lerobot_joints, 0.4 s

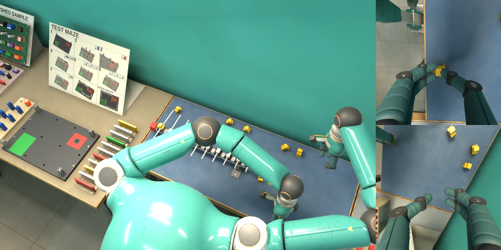R joints 132 96 -83 103 110 -100 15, 481 -356 168, 0 0 -100, 93 38 0, 24, tips 0 -21 146, 12 20 147, -12 20 147. L joints 153 -6 -93 69 -58 72 100, 277 -280 37, 0 0 -100, 100 -1 0, 7, tips 0 13 145, 12 -11 146, -12 -11 146. Torso joints 336. Base. Camera -244 -263 1262, 49 30 -82, 45 -89 -5
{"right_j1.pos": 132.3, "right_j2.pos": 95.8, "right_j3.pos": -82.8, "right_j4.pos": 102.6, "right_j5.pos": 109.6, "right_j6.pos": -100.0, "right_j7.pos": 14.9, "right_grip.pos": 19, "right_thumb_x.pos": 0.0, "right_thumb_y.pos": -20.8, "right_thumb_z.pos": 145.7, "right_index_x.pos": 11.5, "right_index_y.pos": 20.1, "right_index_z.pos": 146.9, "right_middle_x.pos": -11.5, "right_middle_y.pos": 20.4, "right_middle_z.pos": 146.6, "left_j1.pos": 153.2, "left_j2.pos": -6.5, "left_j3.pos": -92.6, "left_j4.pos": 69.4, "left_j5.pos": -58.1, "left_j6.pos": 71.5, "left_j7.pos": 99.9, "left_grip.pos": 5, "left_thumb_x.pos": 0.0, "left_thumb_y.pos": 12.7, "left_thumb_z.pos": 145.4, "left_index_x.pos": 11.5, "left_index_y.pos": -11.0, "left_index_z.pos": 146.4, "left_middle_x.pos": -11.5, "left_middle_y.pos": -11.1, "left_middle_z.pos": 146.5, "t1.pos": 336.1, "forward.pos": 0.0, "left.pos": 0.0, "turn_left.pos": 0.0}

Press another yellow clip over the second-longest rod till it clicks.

{"right_j1.pos": 132.3, "right_j2.pos": 95.8, "right_j3.pos": -82.8, "right_j4.pos": 102.6, "right_j5.pos": 109.6, "right_j6.pos": -100.0, "right_j7.pos": 15.0, "right_grip.pos": 19, "right_thumb_x.pos": 0.0, "right_thumb_y.pos": -20.7, "right_thumb_z.pos": 145.6, "right_index_x.pos": 11.5, "right_index_y.pos": 20.2, "right_index_z.pos": 146.8, "right_middle_x.pos": -11.5, "right_middle_y.pos": 20.5, "right_middle_z.pos": 146.6, "left_j1.pos": 154.4, "left_j2.pos": 6.1, "left_j3.pos": -91.2, "left_j4.pos": 85.0, "left_j5.pos": -58.7, "left_j6.pos": 70.9, "left_j7.pos": 99.4, "left_grip.pos": 0, "left_thumb_x.pos": 0.0, "left_thumb_y.pos": 1.7, "left_thumb_z.pos": 140.9, "left_index_x.pos": 11.5, "left_index_y.pos": -2.6, "left_index_z.pos": 143.0, "left_middle_x.pos": -11.5, "left_middle_y.pos": -2.7, "left_middle_z.pos": 143.1, "t1.pos": 336.1, "forward.pos": -0.2, "left.pos": -0.2, "turn_left.pos": 0.0}
